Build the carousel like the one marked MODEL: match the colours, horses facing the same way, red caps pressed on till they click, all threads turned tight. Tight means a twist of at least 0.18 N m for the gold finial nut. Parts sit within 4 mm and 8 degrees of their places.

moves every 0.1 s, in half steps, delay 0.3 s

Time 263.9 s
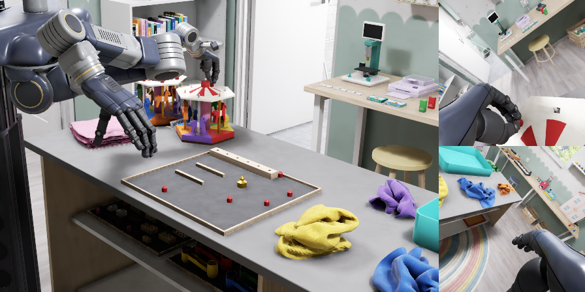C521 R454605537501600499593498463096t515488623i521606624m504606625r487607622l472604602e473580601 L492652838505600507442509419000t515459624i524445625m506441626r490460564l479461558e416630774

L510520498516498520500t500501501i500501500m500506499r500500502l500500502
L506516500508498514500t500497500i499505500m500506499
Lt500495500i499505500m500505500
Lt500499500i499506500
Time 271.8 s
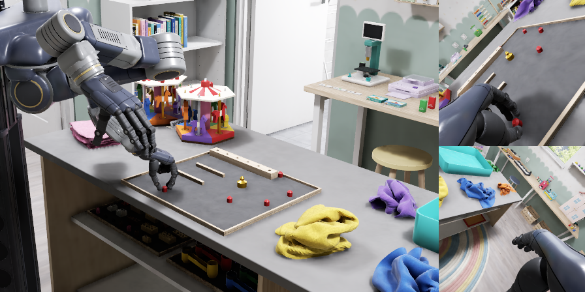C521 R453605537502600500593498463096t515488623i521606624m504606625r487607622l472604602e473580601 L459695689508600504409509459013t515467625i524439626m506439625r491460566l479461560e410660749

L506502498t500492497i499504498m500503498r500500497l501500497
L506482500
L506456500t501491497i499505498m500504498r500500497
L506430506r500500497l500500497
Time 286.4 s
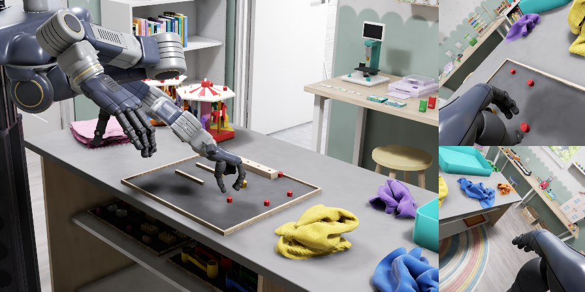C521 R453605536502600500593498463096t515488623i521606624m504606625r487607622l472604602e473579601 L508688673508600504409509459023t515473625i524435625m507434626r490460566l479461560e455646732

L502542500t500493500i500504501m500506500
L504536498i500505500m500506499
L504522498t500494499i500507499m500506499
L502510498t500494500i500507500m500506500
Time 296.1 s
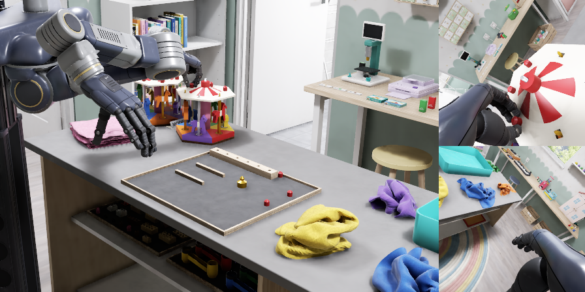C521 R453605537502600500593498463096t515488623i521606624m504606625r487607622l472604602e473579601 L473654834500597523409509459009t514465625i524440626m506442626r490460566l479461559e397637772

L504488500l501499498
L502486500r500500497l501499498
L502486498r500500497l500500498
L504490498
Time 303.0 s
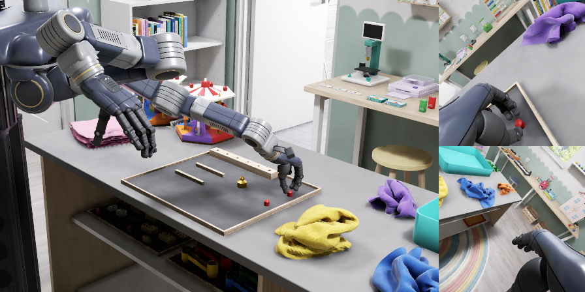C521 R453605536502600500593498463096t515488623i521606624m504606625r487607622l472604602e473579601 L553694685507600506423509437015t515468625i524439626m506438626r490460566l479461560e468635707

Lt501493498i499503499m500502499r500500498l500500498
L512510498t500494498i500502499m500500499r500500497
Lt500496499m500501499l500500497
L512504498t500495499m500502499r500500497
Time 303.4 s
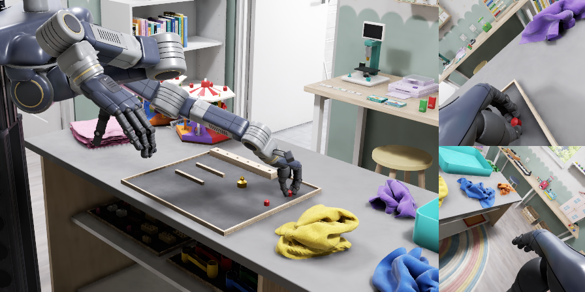C521 R453605536502600500593498463096t515488623i521606624m504606625r487607622l472604602e473579601 L553696685507600505423509437010t515467625i524442626m506442626r490460566l479461560e468636707

L510484498r500500497l500500498
L510458500l500499498
L506432506r500499498
L500418518l500499498
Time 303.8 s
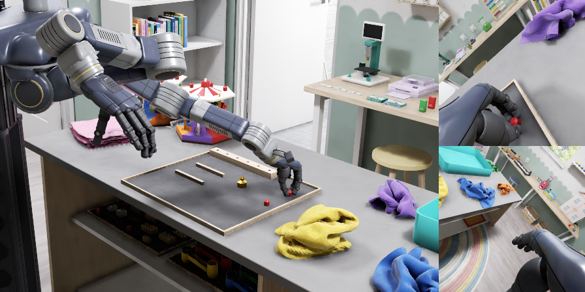C521 R453605536502600500593498463096t515488623i521606624m504606625r487607622l472604602e473579601 L553696685507600505423509437009t515466624i524442626m506440625r490460563l479461557e468635707

L487430546i499503499r500499499e485508588
L473450576t501493498i499504499m500504498r500499498e471518606
L465466592l500500499e457526608
L465472594
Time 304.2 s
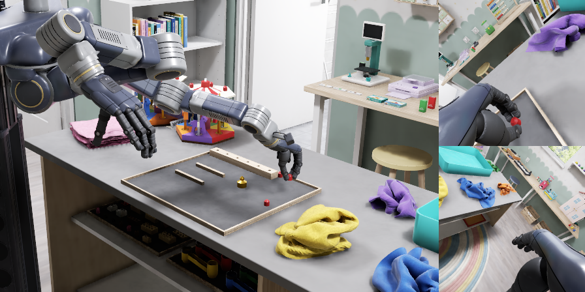C521 R453605536502600500593498463096t515488623i521606624m504606625r487607622l472604602e473579601 L552681687507600506423509437009t515465624i524442626m506440625r490459560l478460555e469634713

L463474594500500502500r499499499l500499499
L463472594r499499499
L465474594e437516579
L465474594e435512573
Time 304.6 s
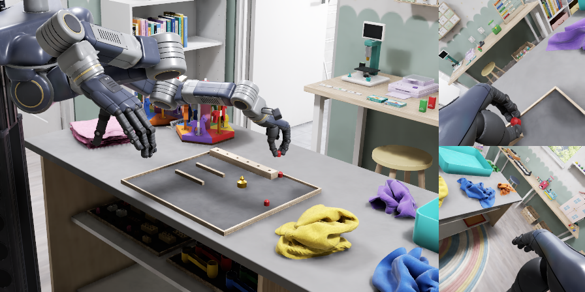C521 R453605537502600500593498463096t515488623i521606624m504606625r487607622l472604602e473579601 L544671706507600506423509437009t515465624i524442626m507441625r490459559l478459553e462637732

L465474594e431512567
L465474594e431510561
L465472594e429508555
L465472594e429504551
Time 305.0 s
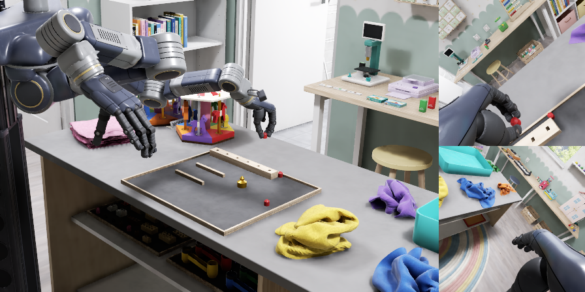C521 R453605537502600500593498463096t515488623i521606624m504606625r487607622l472604602e473579601 L535664728507600506423509437009t515465624i524442626m507441625r490458558l478458553e451640747

L465472594e429502547
L463472594e430502543
L463472596e430498539
L465472596e432496535
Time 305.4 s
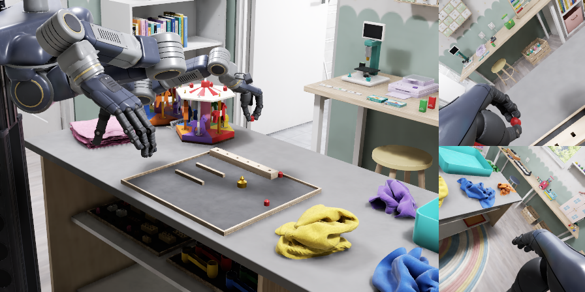C521 R453605537502600500593498463096t515488623i521606624m504606625r487607622l472604602e473579601 L525657749507600506423509437009t515465624i524442626m507441625r490458558l478458553e440640758

L465472596e434494533
L463472596e434492531
L463472594e438490527
L465472594e440488525
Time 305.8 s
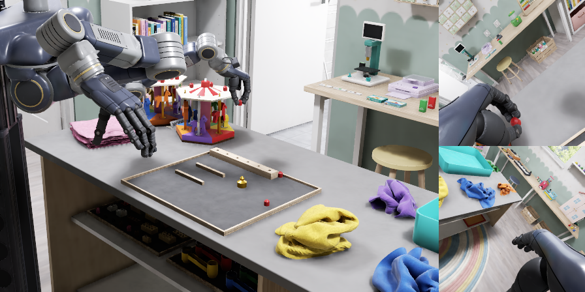C521 R453605537502600500593498463096t515488623i521606624m504606625r487607622l472604602e473579601 L516650770506600506423509437009t515465624i524442626m507441625r490458558l478458553e429639765

L465474590e444486523
L467478584e448488519
L475488568e452492513
L483498550
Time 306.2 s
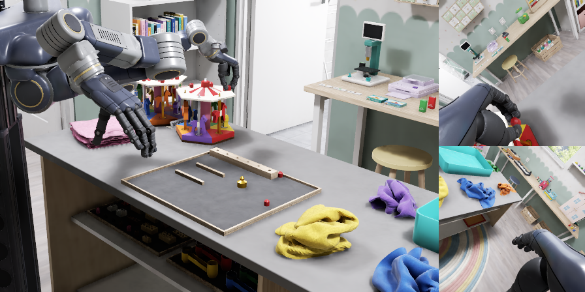C521 R453605537502600500593498463096t515488623i521606624m504606625r487607622l472604602e473579601 L507643791506600506423509437009t515465624i524442626m507441625r490458558l478458553e421635770

L494502526
hold
hold
hold
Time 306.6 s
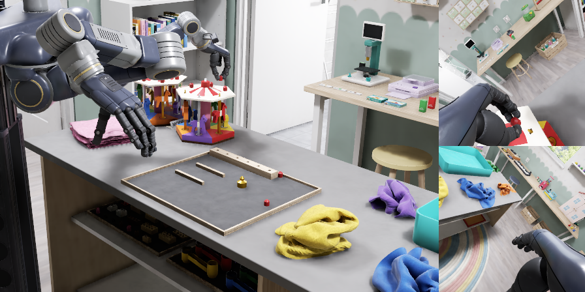C521 R453605537502600500593498463096t515488623i521606624m504606625r487607622l472604602e473579601 L500640807506600506423508437009t515465624i524442626m507441625r490458558l478458553e416632773

hold
L504520498
L506536496
L506542496
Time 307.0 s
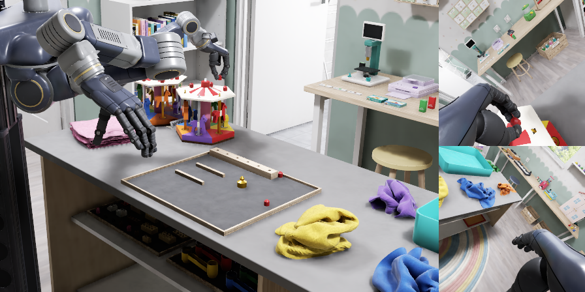C521 R453605537502600500593498463096t515488623i521606624m504606625r487607622l472604602e473579601 L500639808506600506423509437009t515465624i524442626m507441625r490458558l478458553e416632773

L506542498
L506544498
L506544498
L504532500
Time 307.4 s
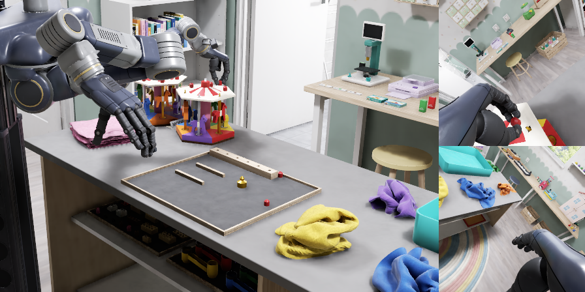C521 R453605537502600500593498463096t515488623i521606624m504606625r487607622l472604602e473579601 L500645807506600506423508437009t515465624i524442626m507441625r490458558l478458553e415636772

L504518500
L504510500
hold
hold
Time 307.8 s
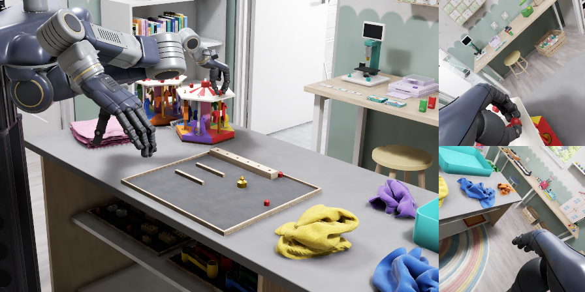C521 R453605537502600500593498463096t515488623i521606624m504606625r487607622l472604602e473579601 L500654807506600506423509437009t515465624i524442626m507441625r490458558l478458553e414640769

hold
L504504500500496500500t501496499i500502499m500502499
L504504500500494500500t500501500i500499500m500501500
Lt500502500i500498500m500499500
L504502500t500503500i500497500m500497500e470502504
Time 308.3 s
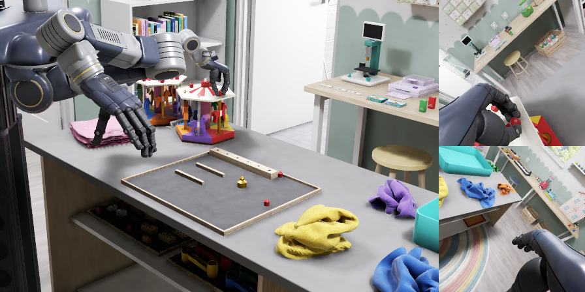C521 R453605537502600500593498463096t515488623i521606624m504606625r487607622l472604602e473579601 L500654807506600506423509437008t515465624i524442626m507441625r490458558l478458553e414640769

L502486500498502500500t500503500i500496500m500496500
L500472498498506500500t500495500i500503500m500504500r500502508l501503507
L502482498t500495499i499503499m500503499
L504498500t500496500i500504500m500503500
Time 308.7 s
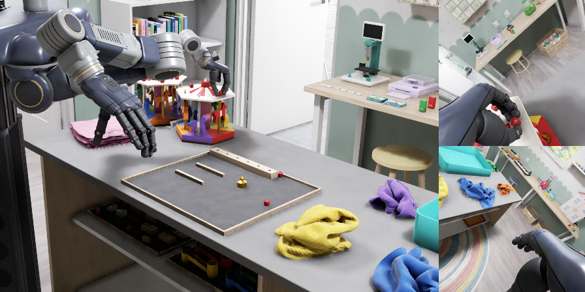C521 R453605537502600500593498463096t515488623i521606624m504606625r487607622l472604602e473579601 L500654807506600506425509435012t515467624i524441626m507439625r490458558l478458553e414640769

Lt500498500m500501500r500500502l500500502
Lt500495499i500503500m499502500r500500499l500499499
Lt500499500i500501500m499500500r500500501l500499500
Lt500496499i499503499m500502499r500500499l501500499
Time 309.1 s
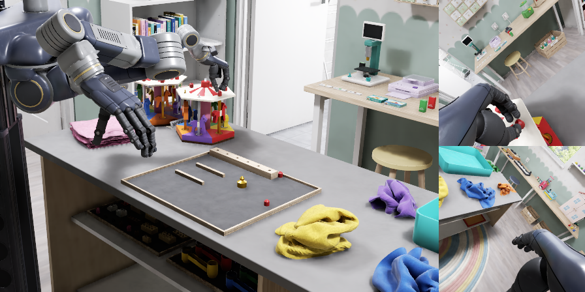C521 R453605537502600500593498463096t515488623i521606624m504606625r487607622l472604602e473579601 L500650806507600505423508437007t515464624i523442625m507441625r490460565l479461559e414638770

L504504500t500499500i500504500m500503500r500500501l501500501
L502514500t500497500i500505500
L502528500t500498501m500503501
L500544500t500501500i500500499m500499500
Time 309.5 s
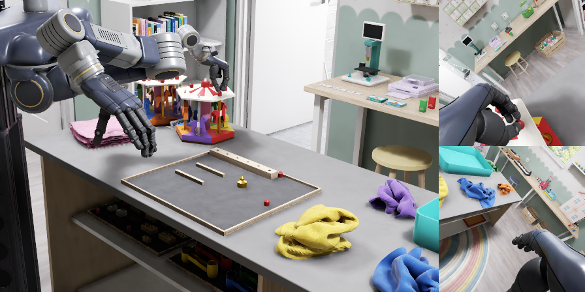C521 R453605537502600500593498463096t515488623i521606624m504606625r487607622l472604602e473579601 L500651806507600505423508437002t515461624i523445625m506443625r490460565l479461559e414638770

L500564498t500496498i499502498m500503498r500500499l500500499
L500564498m500504498r500500498
L502562502l500500498
hold
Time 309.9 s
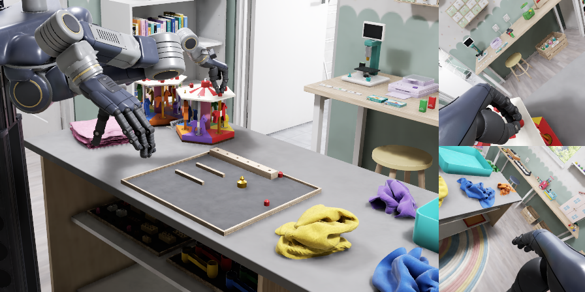C521 R452605536502600500593498463096t515488623i521606624m504606625r487607622l472604602e473579601 L500653806509599507423511437000t515459624i524447625m506442626r490460566l479461560e413640769

hold
hold
hold
L502532504t501498500i499503500m500504499e470504502
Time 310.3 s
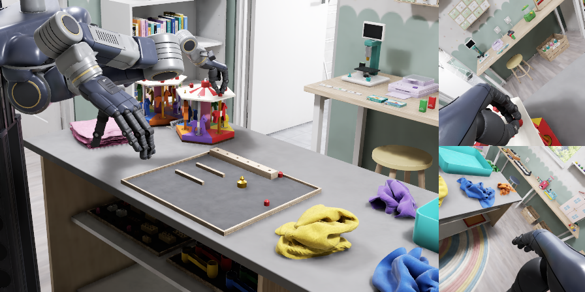C521 R453606536502600500593498463096t515488623i521606624m504606625r487607622l472604602e473580602 L500653806510599508423513437000t515458622i524446625m506442625r490460564l479461558e413642768

L504506506t500499500i500501500m500501500
L506500508t500501500i500499500m500499500
L504500502500500502500t500502500i500497500m500497500
L502500498510498508500t500504500i500496500m500496500
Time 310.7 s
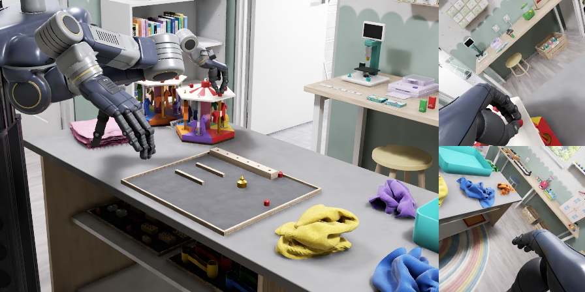C521 R453606536502600500593498463096t515488623i521606624m504606625r487607622l472604602e473580602 L500653806508599507423510437000t515458623i524446625m506442626r490460564l479461558e413641769

L504504496518498514500t500505500i500495500m500495500
L508512494520498516500t500510501i500489500m500493500r500500501l500500501
L508520496520498516500t501500502i500502501m500506500r500500502l500500502
L508514500512498510500t501499501i499504500m500506499
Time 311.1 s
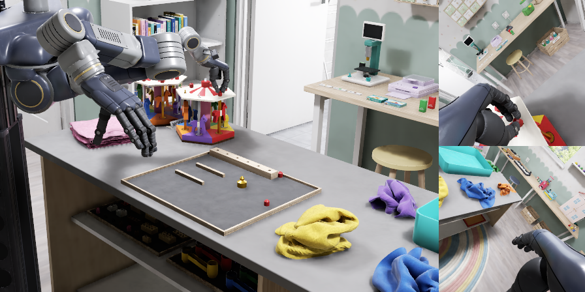C521 R453605537502600499593498463096t515488623i521606624m504606625r487607622l472604602e473579601 L500652807503599511423509436005t514461623i524443625m506438626r490460564l479461558e414639770

Lt501497501i499506500
L502502500t500499500i499505499
Lt500494498m500503499r500500499l501500499
Lt501490497i499505498m500504498r500500497l501500497
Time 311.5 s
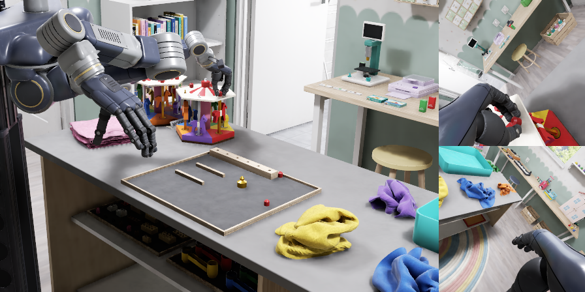C521 R453605537502600500593498463096t515488623i521606624m504606625r487607622l472604602e473579601 L500654807494597522423509436010t515465625i524441626m506440626r490460566l478461560e417638770

Lt501492498i499503499m500503499
Lt501494498r500500497
L504496500r500500497l500500498
L504490500
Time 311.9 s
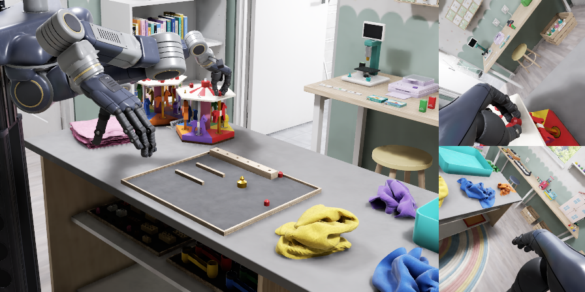C521 R453605537502600500593498463096t515488623i521606624m504606625r487607622l472604602e473579601 L500654806494597521423509436008t515465624i524442626m506441625r490460564l479461558e417638770

L504486500r500499498l500499498
L504486500
L504490500
Lt500493498r500499499l500500499
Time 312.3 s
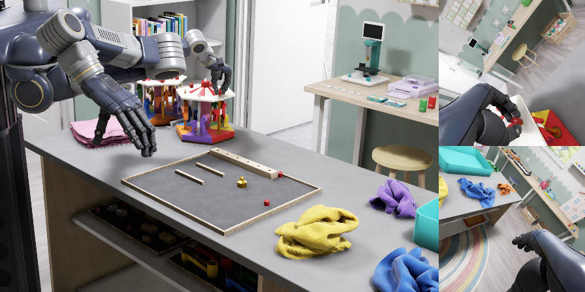C521 R453605537502600500593498463096t515488623i521606624m504606625r487607622l472604602e473579601 L500653806494597521423509436009t515465624i524442626m506440626r490460561l479461555e417637770

Lt500492498i500505498r500499498
Lm500504498l500499498
L504504500r500499498
Li499504499
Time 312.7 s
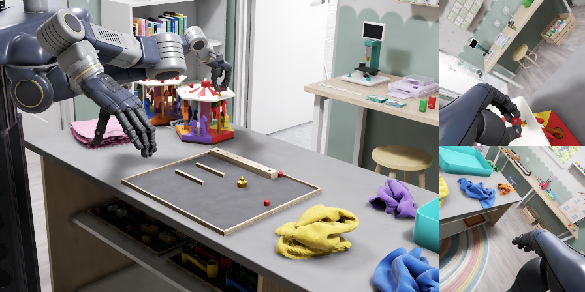C521 R453605537502600500593498463096t515488623i521606624m504606625r487607622l472604602e473579601 L500650806494597521423509436009t515465624i524442626m506440626r490459560l478460554e417636771

L504504500
L504506500
hold
hold
hold
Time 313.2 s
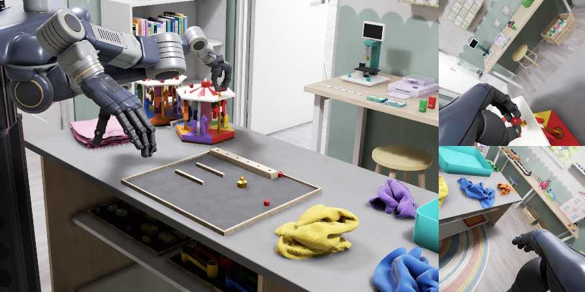C521 R453605537502600500593498463096t515488623i521606624m504606625r487607622l472604602e473579601 L500651806494597521423509436008t515465624i525442626m506441625r490458558l478459552e417636771

L504512500
L504520500e464510500
L504520500
L504514500
L504510500
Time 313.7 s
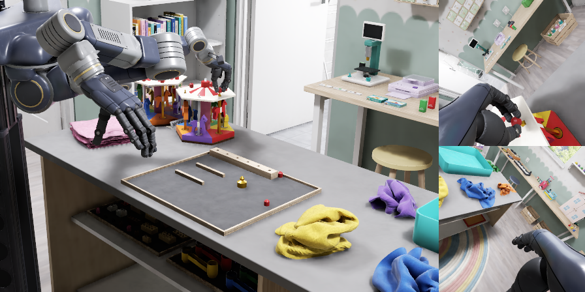C521 R453605537502600500593498463096t515488623i521606624m504606625r487607622l472604602e473579601 L500652806494597521423509436008t515465624i524443626m506441625r490458558l478459552e417637770

hold
hold
L504502500t501494498i499503499m500502499
Lt500498500i500501500m500501500
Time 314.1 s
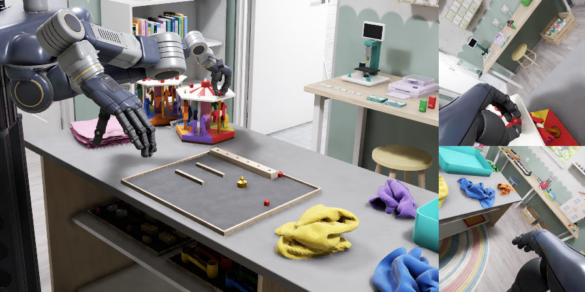C521 R453605537502600500593498463096t515488623i521606624m504606625r487607622l472604602e473579601 L500654806494597521423509436008t515465624i524443626m506441625r490458558l478459552e416638770

Lt500501500i500499500m500499500
Lt500502500i500498500m500498500
L504502500t500503500i500496500m500497500
Lt500503500m500497500
Lt500502500i500496500r500500501l500500501
Lm500500499r500501504l500501504
Li499499500m500501500l500501503
L504502500m500501500r500500504l500500503
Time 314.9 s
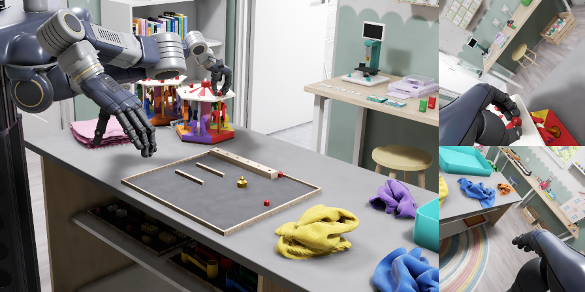C521 R453605537502600500593498463096t515488623i521606624m504606625r487607622l472604602e473579601 L500654806494597521423509436016t514468625i525438626m506437626r490458558l478459552e416638770

Li499501499r500500502l501501503
Lr500500502
Lr500500502l501501503
Lr500500502
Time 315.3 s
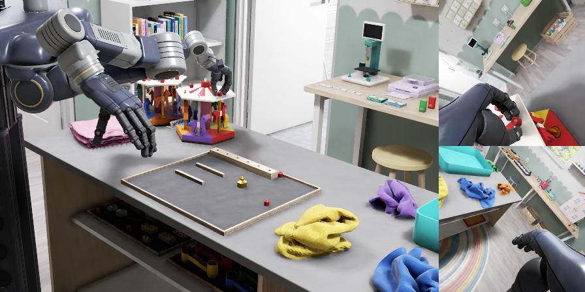C521 R453605537502600500593498463096t515488623i521606624m504606625r487607622l472604602e473579601 L500654806494597521423509436017t515469624i524437626m506437625r490458562l478459556e416638770

L506490498t500504500i500497500m500497500
L506470494r500501501
L510464474m500497500
L519476442498502498500r500501501
L525496420t501500500e492512496
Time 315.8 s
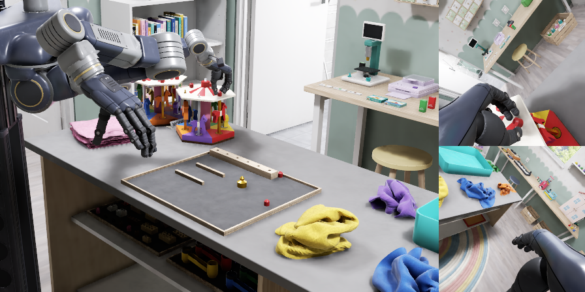C521 R453605537502600500593498463096t515488623i521606624m504606625r487607622l472604602e473579601 L500652806494597521423509436019t514470624i523436625m506436625r490458565l479461559e417637770

L527514408496500498500e494518490
L529524404e500524484
L529526404496500498500e502526482
L529528402496500498500e504524482
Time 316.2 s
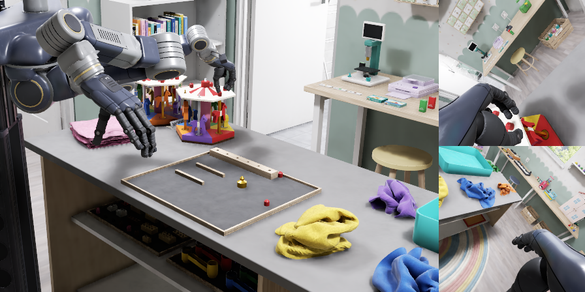C521 R453605537502600500593498463096t515488623i521606624m504606625r487607622l472604602e473579601 L504648792495598521423510437023t515472624i523435625m506434625r490460566l479461560e420636770

L527526404496500498500e508522480
L527526404496500498500e512520478
L529526402496500498500e514518478
L529528402496502498500e518518474
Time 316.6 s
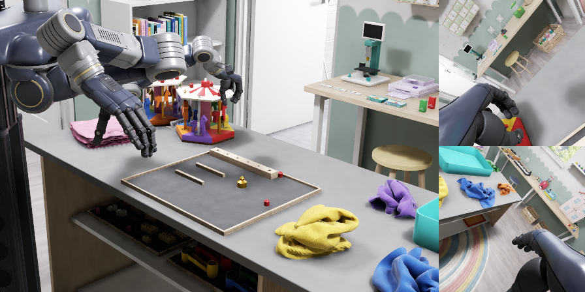C521 R453605537502600500593498463096t515488623i521606624m504606625r487607622l472604602e473579601 L509653770497598518423509437023t515472624i523435625m506434625r490460566l479461560e427640765

L529528404496502498500e520516474
L529528404496500498500e522514472
L529528404496500498500e524512468
L529526402496500498500e526510466
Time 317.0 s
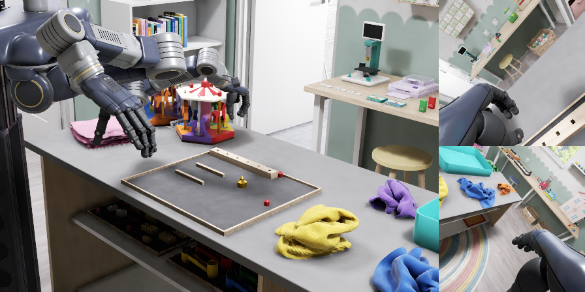C521 R453605537502600500593498463096t515488623i521606624m504606625r487607622l472604602e473579601 L515659749499599515423509437023t515472624i523435625m506434625r490460566l479461560e435643758

L529526402496500498500e526508464
L529528404496502498500e526506462
L529528404496502498500e526506460
L529526402e528504456
